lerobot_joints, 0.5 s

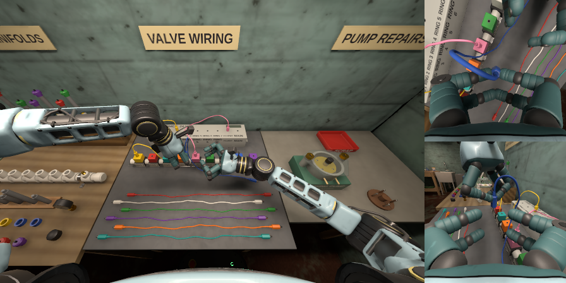R joints 23 40 -52 109 127 -26 1, 430 43 159, 23 97 -3, 97 -23 6, 35, tips 19 -26 110, 19 25 109, -19 25 110, -19 -25 110. L joints 104 50 -108 121 89 -64 93, 436 112 155, 16 -22 -96, -91 -40 -6, 6, tips 19 11 107, 19 -10 108, -19 -4 106, -19 5 106. Torso joints 693. Base. Head 0 49. Camera 131 0 591, 66 0 -75, 0 -100 0
{"right_j1.pos": 22.6, "right_j2.pos": 40.4, "right_j3.pos": -51.8, "right_j4.pos": 109.4, "right_j5.pos": 126.9, "right_j6.pos": -25.5, "right_j7.pos": 1.3, "right_grip.pos": 31, "right_thumb_x.pos": 18.6, "right_thumb_y.pos": -25.8, "right_thumb_z.pos": 110.1, "right_index_x.pos": 18.6, "right_index_y.pos": 25.2, "right_index_z.pos": 109.5, "right_middle_x.pos": -18.6, "right_middle_y.pos": 25.4, "right_middle_z.pos": 109.9, "right_ring_x.pos": -18.6, "right_ring_y.pos": -25.4, "right_ring_z.pos": 110.0, "left_j1.pos": 104.0, "left_j2.pos": 50.3, "left_j3.pos": -107.7, "left_j4.pos": 120.7, "left_j5.pos": 89.5, "left_j6.pos": -64.0, "left_j7.pos": 93.2, "left_grip.pos": 5, "left_thumb_x.pos": 18.5, "left_thumb_y.pos": 11.5, "left_thumb_z.pos": 107.0, "left_index_x.pos": 18.6, "left_index_y.pos": -10.3, "left_index_z.pos": 107.7, "left_middle_x.pos": -18.6, "left_middle_y.pos": -4.3, "left_middle_z.pos": 105.6, "left_ring_x.pos": -18.6, "left_ring_y.pos": 4.5, "left_ring_z.pos": 106.2, "t1.pos": 693.5, "forward.pos": 0.0, "left.pos": 0.0, "turn_left.pos": 0.0, "pan.pos": -0.1, "tilt.pos": 48.7}

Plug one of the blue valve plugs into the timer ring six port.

{"right_j1.pos": 50.5, "right_j2.pos": 58.4, "right_j3.pos": -71.6, "right_j4.pos": 121.1, "right_j5.pos": 102.5, "right_j6.pos": -26.6, "right_j7.pos": 42.1, "right_grip.pos": 31, "right_thumb_x.pos": 18.6, "right_thumb_y.pos": -26.5, "right_thumb_z.pos": 110.2, "right_index_x.pos": 18.6, "right_index_y.pos": 25.6, "right_index_z.pos": 109.4, "right_middle_x.pos": -18.6, "right_middle_y.pos": 24.9, "right_middle_z.pos": 109.5, "right_ring_x.pos": -18.6, "right_ring_y.pos": -25.7, "right_ring_z.pos": 110.2, "left_j1.pos": 105.8, "left_j2.pos": 34.0, "left_j3.pos": -103.8, "left_j4.pos": 106.2, "left_j5.pos": 91.0, "left_j6.pos": -68.0, "left_j7.pos": 119.1, "left_grip.pos": 0, "left_thumb_x.pos": 18.5, "left_thumb_y.pos": -3.9, "left_thumb_z.pos": 92.6, "left_index_x.pos": 18.6, "left_index_y.pos": 12.7, "left_index_z.pos": 82.4, "left_middle_x.pos": -18.6, "left_middle_y.pos": 15.6, "left_middle_z.pos": 83.6, "left_ring_x.pos": -18.6, "left_ring_y.pos": -15.4, "left_ring_z.pos": 83.1, "t1.pos": 693.6, "forward.pos": 0.0, "left.pos": 0.0, "turn_left.pos": 0.0, "pan.pos": -0.1, "tilt.pos": 48.7}
